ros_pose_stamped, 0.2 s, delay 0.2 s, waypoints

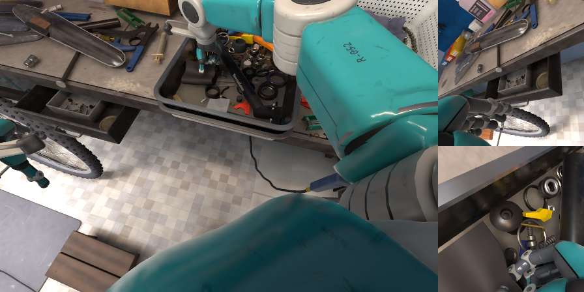R 462 -187 55, -29 30 -91, 64 -64 -42, 0, tips 12 24 72, 13 33 72, 4 30 42, -7 28 37, -14 28 34. L 314 128 152, 0 0 -100, -100 0 0, 63, tips 10 8 81, 14 -69 82, 3 -70 83, -8 -70 80, -19 -69 68. Camera 105 -32 379, 41 -23 -88, -49 -87 0
right_pose: {position: {x: 0.4619, y: -0.1871, z: 0.0545}, orientation: {x: -0.903, y: -0.372, z: 0.079, w: 0.199}}
right_gripper: {position: 0.0000}
right_thumb: {thumb_x: 0.0115, thumb_y: 0.0243, thumb_z: 0.0723}
right_index: {index_x: 0.0132, index_y: 0.0327, index_z: 0.0724}
right_middle: {middle_x: 0.0042, middle_y: 0.0297, middle_z: 0.0417}
right_ring: {ring_x: -0.0070, ring_y: 0.0279, ring_z: 0.0371}
right_little: {little_x: -0.0142, little_y: 0.0276, little_z: 0.0340}
left_pose: {position: {x: 0.3141, y: 0.1284, z: 0.1517}, orientation: {x: 0.707, y: -0.707, z: -0.001, w: 0.000}}
left_gripper: {position: 0.0634}
left_thumb: {thumb_x: 0.0099, thumb_y: 0.0076, thumb_z: 0.0813}
left_index: {index_x: 0.0139, index_y: -0.0694, index_z: 0.0821}
left_middle: {middle_x: 0.0027, middle_y: -0.0698, middle_z: 0.0827}
left_ring: {ring_x: -0.0083, ring_y: -0.0702, ring_z: 0.0802}
left_little: {little_x: -0.0186, little_y: -0.0687, little_z: 0.0676}

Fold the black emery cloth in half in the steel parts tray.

right_pose: {position: {x: 0.4639, y: -0.1897, z: 0.0539}, orientation: {x: -0.904, y: -0.372, z: 0.078, w: 0.198}}
right_thumb: {thumb_x: 0.0124, thumb_y: 0.0297, thumb_z: 0.0693}
right_index: {index_x: 0.0136, index_y: 0.0270, index_z: 0.0691}
right_ring: {ring_x: -0.0072, ring_y: 0.0280, ring_z: 0.0369}
right_little: {little_x: -0.0137, little_y: 0.0267, little_z: 0.0341}
left_pose: {position: {x: 0.3133, y: 0.1290, z: 0.1519}, orientation: {x: 0.707, y: -0.707, z: -0.001, w: 0.000}}
